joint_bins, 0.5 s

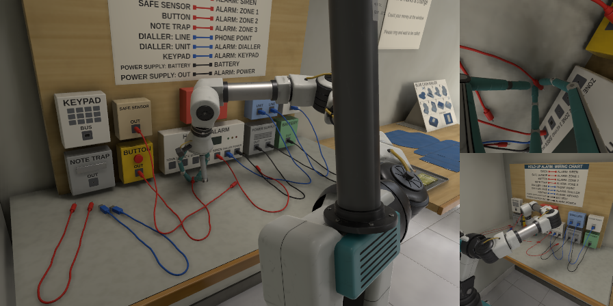R joints 129 42 -109 98 -92 79 -108, 667 -173 13, 33 -10 -94, 90 -29 34, 15, tips 0 -19 167, 8 9 201, -11 3 201. Torso joints 174. Base. Camera -79 362 495, 68 -63 -39, -66 -75 5

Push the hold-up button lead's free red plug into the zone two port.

127 128 129 128 128 128 128 33 128 128 128 142 133 131 113 132 130 128 128 128 128
